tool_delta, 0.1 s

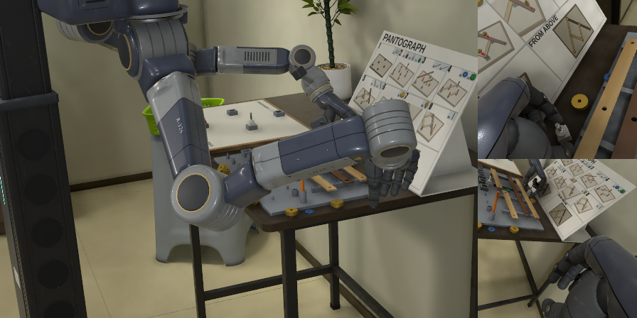R 198 500 1230, -8 95 30, 34 -26 90, 20, tips 15 30 124, 21 64 126, 4 64 125, -12 65 122, -28 67 109. L 200 606 1773, -13 94 -32, -93 0 37, 14, tips 15 -26 125, 15 -67 126, 6 -43 74, -10 -40 66, -21 -39 60. Base. Camera 629, -2 33 94, 100 6 0

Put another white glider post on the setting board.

R500500500t500499500i500500500m500501500r500500500l500500500 L500500500500500500496t500495500i500505500m500500499r500500500l500500500 B500500500
